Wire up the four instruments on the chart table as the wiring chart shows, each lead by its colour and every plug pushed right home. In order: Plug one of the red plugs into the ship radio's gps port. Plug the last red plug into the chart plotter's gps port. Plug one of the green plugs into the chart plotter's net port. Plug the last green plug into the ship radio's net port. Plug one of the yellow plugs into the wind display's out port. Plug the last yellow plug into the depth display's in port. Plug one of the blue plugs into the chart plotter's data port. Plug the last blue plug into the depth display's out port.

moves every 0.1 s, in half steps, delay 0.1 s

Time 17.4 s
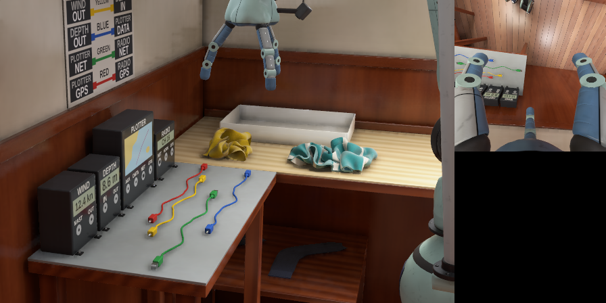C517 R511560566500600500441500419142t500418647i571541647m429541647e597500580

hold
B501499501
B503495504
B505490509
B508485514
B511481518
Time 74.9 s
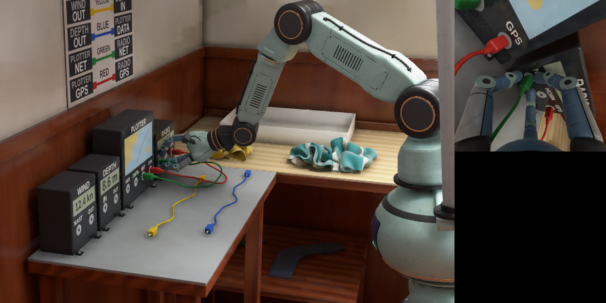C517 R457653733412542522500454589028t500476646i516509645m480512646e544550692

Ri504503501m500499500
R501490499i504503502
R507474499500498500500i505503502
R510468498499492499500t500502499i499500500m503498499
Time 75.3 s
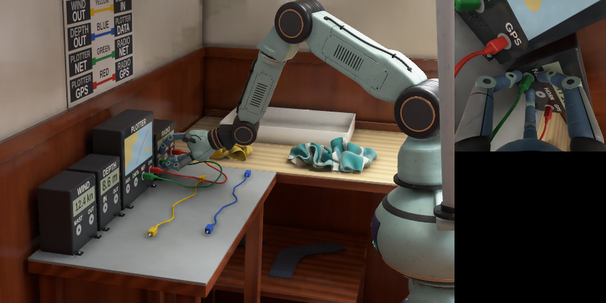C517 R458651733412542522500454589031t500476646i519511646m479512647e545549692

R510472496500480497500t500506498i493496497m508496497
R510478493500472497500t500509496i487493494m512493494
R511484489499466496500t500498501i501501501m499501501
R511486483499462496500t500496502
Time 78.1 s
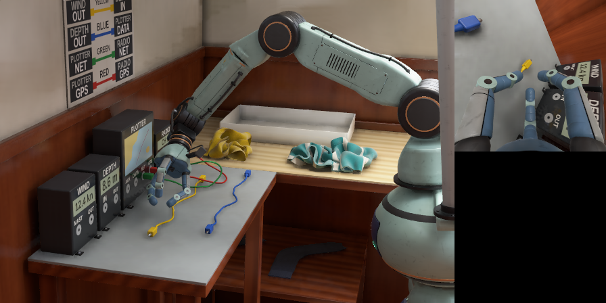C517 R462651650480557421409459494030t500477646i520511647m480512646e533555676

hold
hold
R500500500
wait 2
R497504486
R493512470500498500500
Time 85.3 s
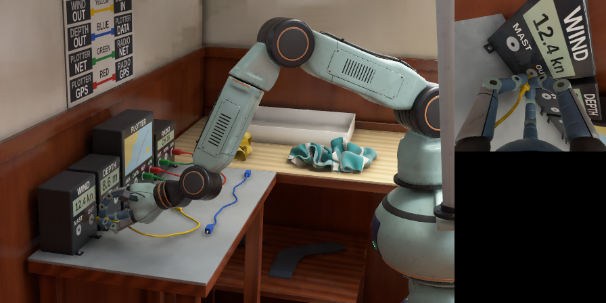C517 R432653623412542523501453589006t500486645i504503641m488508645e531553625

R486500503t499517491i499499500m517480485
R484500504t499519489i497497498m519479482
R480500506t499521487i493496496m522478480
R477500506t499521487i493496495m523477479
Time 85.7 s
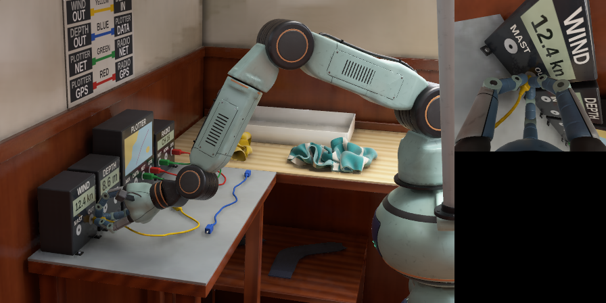C517 R431653623412542523501454589006t500486645i504502642m488508645e530554625

Rt499520488m521478481
Rt500519489i485491487m524485482
R492500503
R497500500
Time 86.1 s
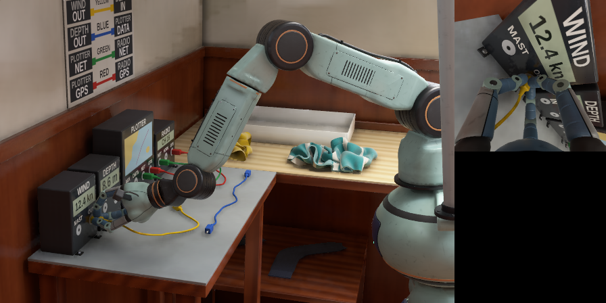C517 R429653623412542523501454589005t500487644i503502641m488508645e530555625

R501500499
R504500499
R504500499
Rt500513493i491495493m517487488
Rt500514492m518486487
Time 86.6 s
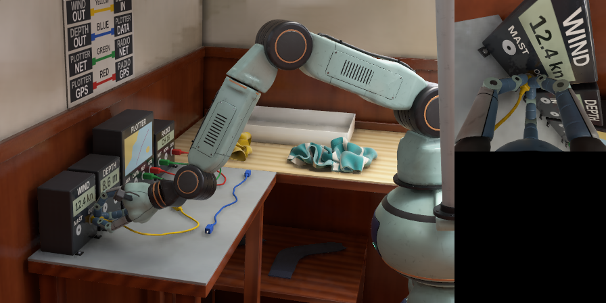C517 R430653623412541523502454589005t500487645i503502641m489509645e530554625

Rt500517490i488493490m521484484
Rt500514493i490494492m517487488
Rt500505498i496498498m506495497
R503498500t500499500i501501500m499500500
Rt500497500i503502501m497502500
Rt500495500i505503501m496502500
Rt500491500i513507503m492503500
Rt500491501i514508504m493502501
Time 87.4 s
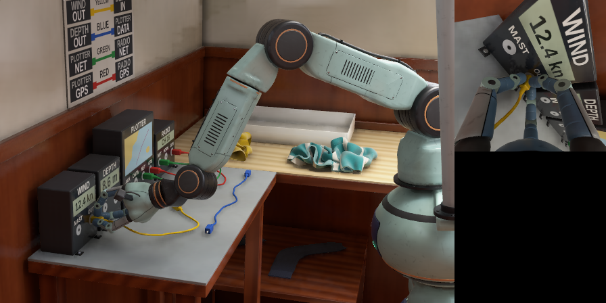C517 R430653623412542523501454589011t500483645i506503641m486511645e530554625

Rt500495501i512507504
Ri507504503
Ri504502502
R500496500i503502501
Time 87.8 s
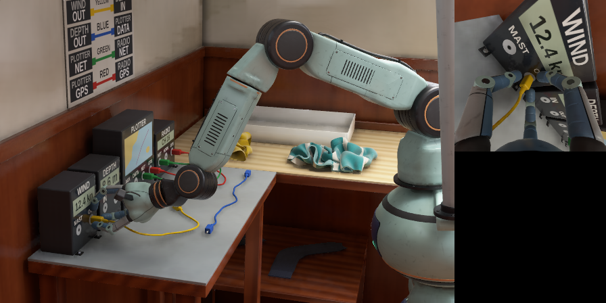C517 R430653623412542523501454589031t500475646i518511645m479512646e530554625

R504482499i504502501
R510468498499504499500i502501501
R518464501497514497500t500504499i494497498m506496498
R525466503499524496500t500511495i485491493m514492493
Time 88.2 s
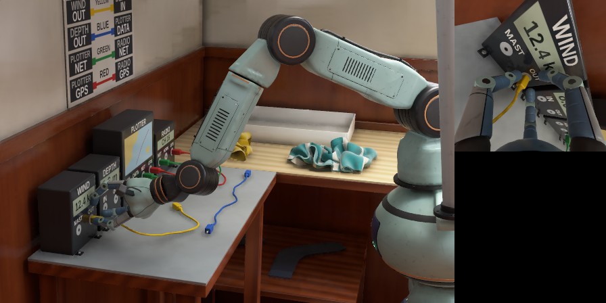C517 R431649623412542524502454589033t500475646i521512646m479512646e532551625

R535476510499532493500t500503500i496498499m504498499
R545484519497536492500t500507497i492495496m508495496
R556492532494536492500t500495503i508505504m492504504
R563496545494538492500
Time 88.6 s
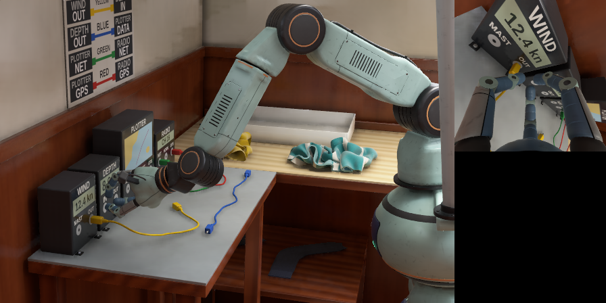C517 R439644626421546540519455588016t500482644i512507643m487508643e536545622

R570502557496536493500t500494503
R577506567496536493500
R577510570496532493500
R574514573496530496500
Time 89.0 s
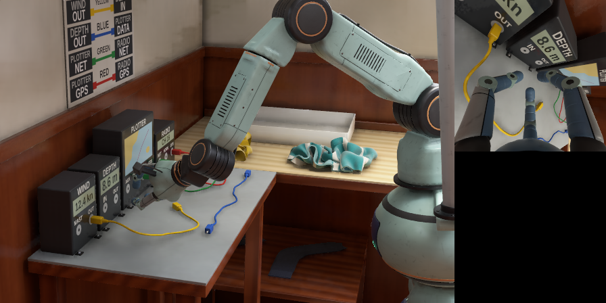C517 R454644638436552557539458582028t500478647i519511646m481511646e539540623

R573516574496528496500
R571520570496526496500
R560520559497522497500
R544518543497516497500
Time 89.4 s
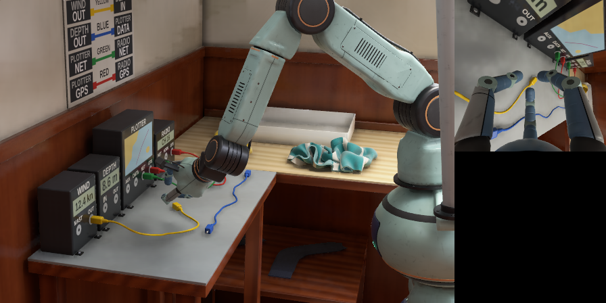C517 R471647653450556566553459574029t500477647i519511646m480511646e540536628

R530516529500510497500
R519512515500506497500
R510508507
R504504504
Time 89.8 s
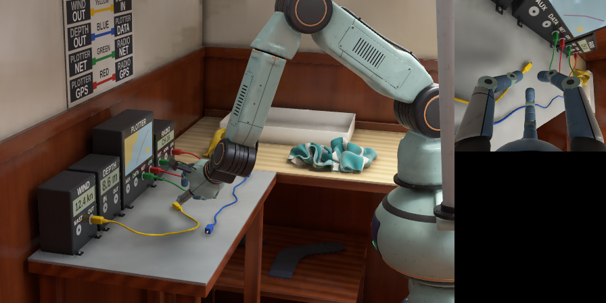C517 R478651660456557569558459570029t500477647i519511646m480511646e540536630

hold
hold
hold
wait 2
R493506513
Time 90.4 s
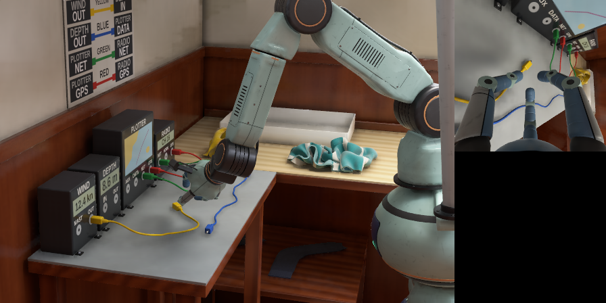C517 R479651660457558569558459570029t500477647i519511646m480511646e540536630

R483512526
R475520537
R474526541
R476532541501500501500
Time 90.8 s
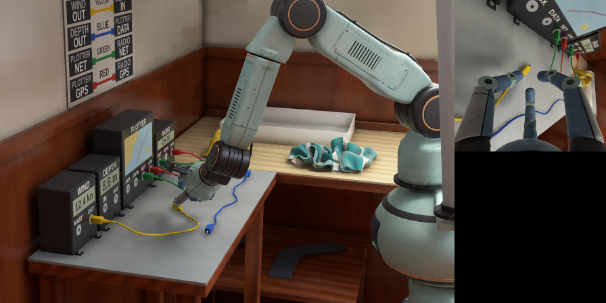C517 R475655666457558570558459570029t500477647i519511646m480511646e537539633

R481534534
R486532523
R492526517
R494518509
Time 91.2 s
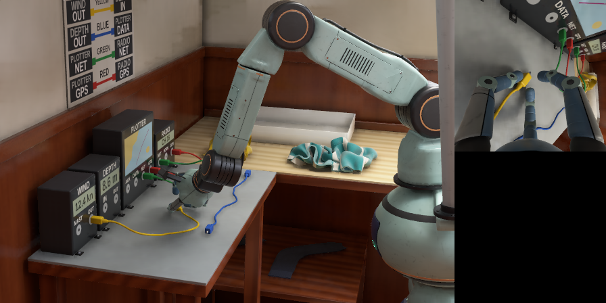C517 R471661673457557570559459570029t500477647i519511646m480511646e533545637

R499510504t500506500i496497500m504498500
R500506503t500511500i490494500m510495500
R500508503m509494500
Rt500504498i494496497m506496497
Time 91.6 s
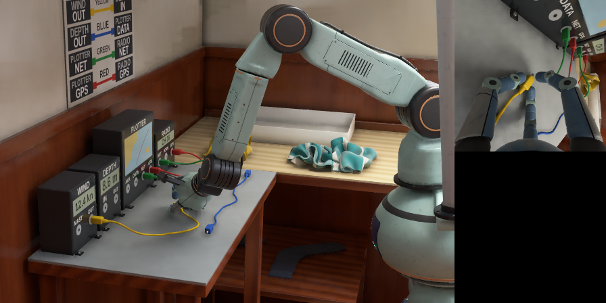C517 R470663674457557570559459570016t500485647i514508647m486509647e531548638

R500504500t500506496i491495494m510492493
R501504501t500510493i488493491m515488489
Rt500510495m513489491
Rt500511495i492495495m513488491
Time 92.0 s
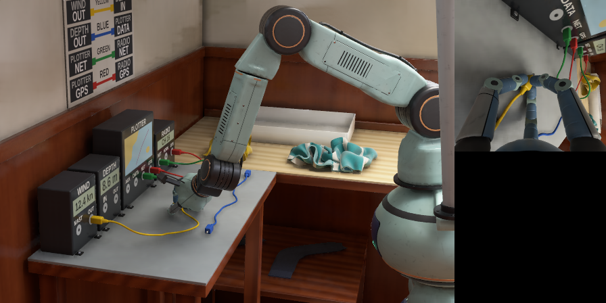C517 R470664674456557570559459570008t500487645i507504642m488510646e531548638

hold
hold
R501492499t500516491i486492490m520483485
R500480497500498500500t500520488i482490486m524481481
R496464493500492500500t500518490i486492490m522482483
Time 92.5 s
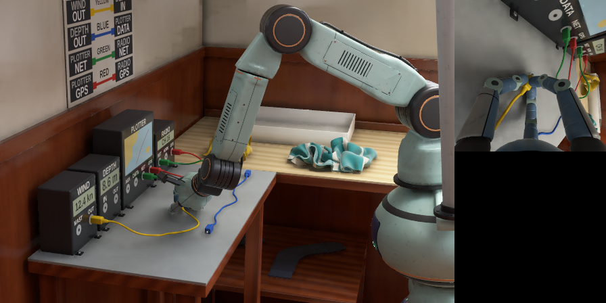C517 R471663674456557570559459570006t500487645i505503641m488509645e531548638

R491452486501484501500t500514493i492496496m517485488
R486448472503476503500
R477452458504470504500t500514492i492496495
R467464445504468504500m517484487
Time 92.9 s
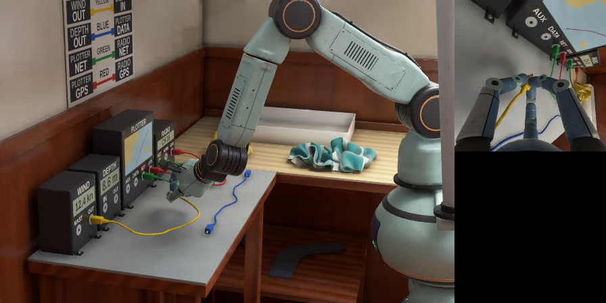C517 R468653669446555564549459577006t500487646i504502642m488509646e536540638

R464476437504468504500
R460486433506466506500
R457494433506466506500t500517491i490495494m519482485
R454502435503466506500t500519489i488493491m522480482
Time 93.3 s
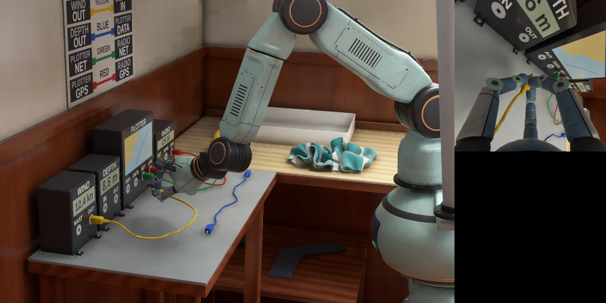C517 R459648655430551551530457585006t500487646i504502641m488509646e538537635

R453508440503466506500t500521487i486492489m524479479
R450514451503468506500
R447518460501468507500
R453520476500472506500
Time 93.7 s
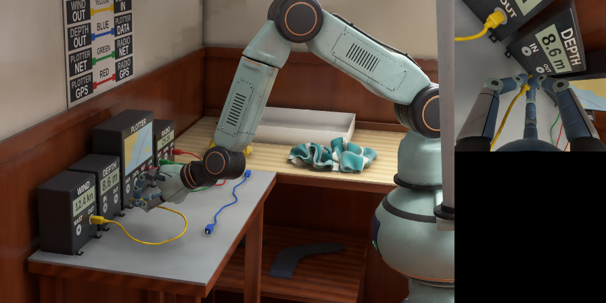C517 R448650643418547534511455589005t500487645i503502641m488508645e536541633

R465518493500478503500
R475512500500486503500
R483508503500492503500t499521487i487493490m523478479
R490504502t499519489i490495493m521479482
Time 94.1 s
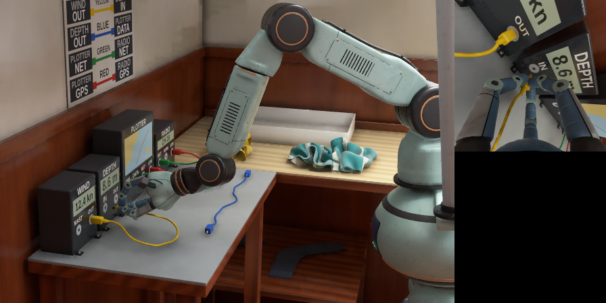C517 R441653640413544522500455589005t500487645i503502641m488508645e532547635

R496502501t499515492i495498497m516481487
Rt499515492
Rt499515492m516481486
Rt499516491
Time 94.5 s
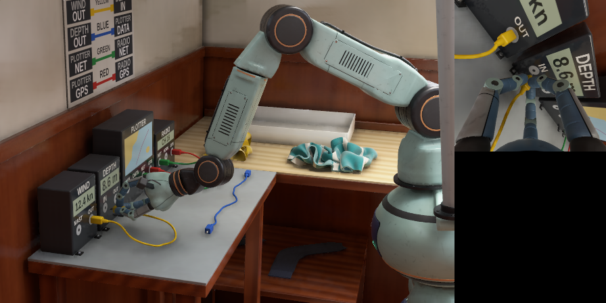C517 R440653641413544522500455589005t500487646i504502641m487508646e532548636

hold
hold
Rt499516491i496498498m516480486
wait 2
R494500500501498501500
R492500500503498503500
R493502501t499516491i497499499m517480485
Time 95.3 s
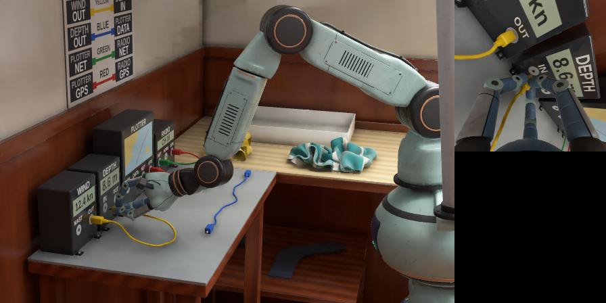C517 R439653641412543521499454589005t500487646i504502641m487508646e531548636

R493502501
R490500502
R487500502t499517491m517479485
R486500503
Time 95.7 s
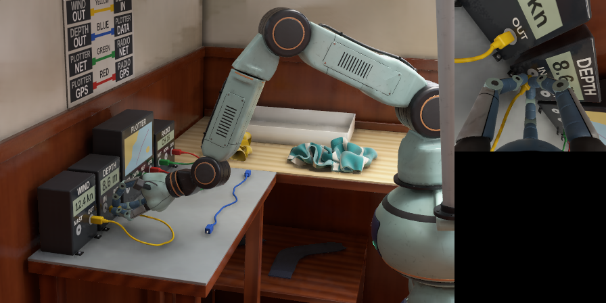C517 R437653641412543522499454589006t500487646i504502642m487508646e531549636

R487498504
R484500504t499519488i495498496m520478482
R480500506t499521487i492496495m522477480
R479500507t499523485i490495493m525476477
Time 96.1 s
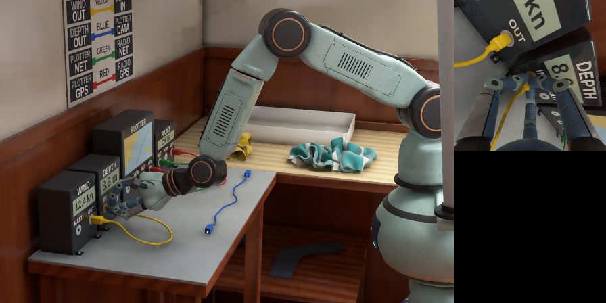C517 R435653641412543521499454589006t500487646i504502641m487508645e530550637

R477502506t499521487i490495494m523477479
R483504506501500501500t500521488i484491487m526485481
hold
R489504503
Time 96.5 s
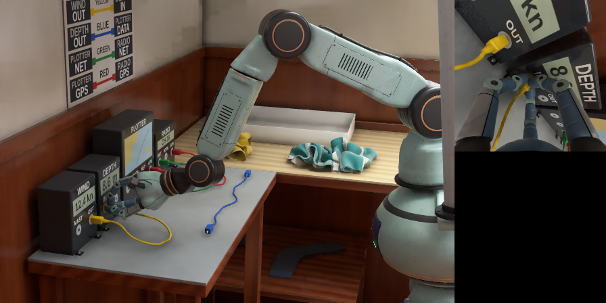C517 R434653642412543521499454589005t500487645i503502641m488508645e530550637

R494504503
R501504501
R504504501
R504504501
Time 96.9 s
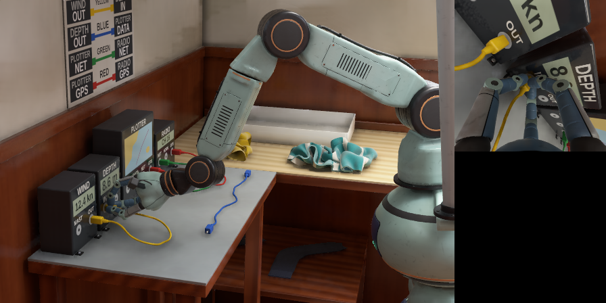C517 R434653642412542522500454589004t500487645i503502641m489509645e530550637

Rm524482481
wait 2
R503502500t500511495i492495494m513490492
Rt500501500i499500500m501500500
R503500500t500498500i502501500m498501500
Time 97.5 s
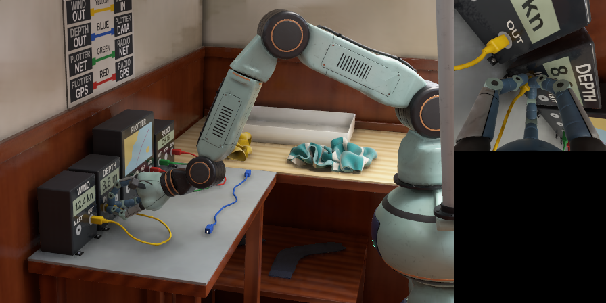C517 R434653641412542522500454589005t500487646i503502641m489510645e530550637

R501496501t500496499i504502500m497502499
R507482499t500492500i511506502m493503500
R511468497500496500500t500498500i507504503m497500500
R514468497499486499500t500495501i510506504m496500501
